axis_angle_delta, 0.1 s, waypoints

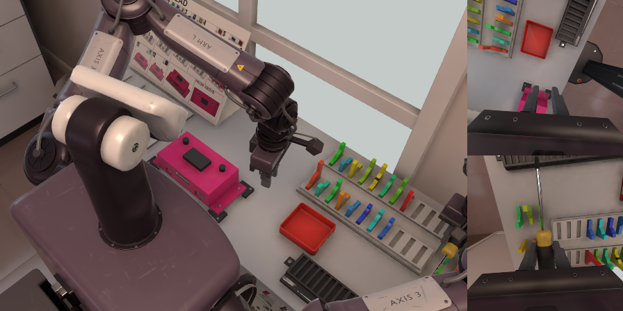R 602 -325 148, 0 0 -100, -1 100 0, 30. L 420 51 221, 1 0 -100, -97 -26 -1, 24. Base. Camera -74 -311 1038, 46 44 -77, 69 -72 0

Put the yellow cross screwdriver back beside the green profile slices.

right position: 0.0 0.2 0.1; rotation: -0.34 -0.90 0.26 0.3; gripper: 0.0
left position: 0.0 0.2 0.0; rotation: -0.56 0.83 -0.05 0.9
base: 0.0 -7.8 -0.1
